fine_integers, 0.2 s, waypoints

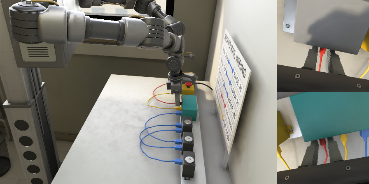R 589 8 45, 14 -3 -99, -17 -98 0, 21. L 627 223 46, 14 -3 -99, -17 -99 0, 21. Base. Camera 363 -1007 681, 3 87 -50, 100 -3 1
58930,813,4534,31051,-2705,2233,2074,62737,22253,4560,31093,-2602,2251,2072,0,0,0

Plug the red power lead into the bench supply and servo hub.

57806,910,6377,31040,-2770,2223,2074,61690,22549,6395,31093,-2598,2246,2619,11,0,-1
